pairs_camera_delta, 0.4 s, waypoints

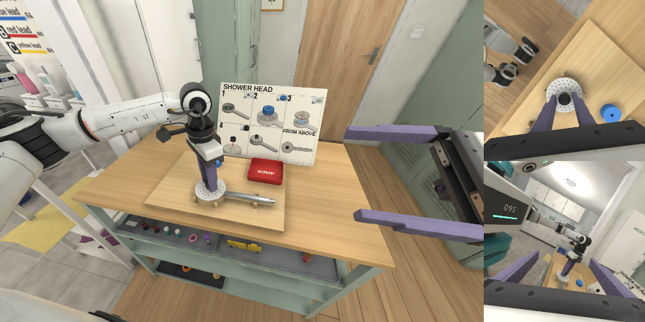R 175 12 252, -97 -9 22, 19 -85 49, 128. L -101 67 530, 0 77 64, -58 -52 62, 39. Camera 466, 0 -77 -64

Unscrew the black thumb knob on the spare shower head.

R: position x=+0 y=+0 z=+0 | L: position x=+0 y=+0 z=+0 rotation rx=+0.0 ry=-0.1 rz=-0.1 grip=-24
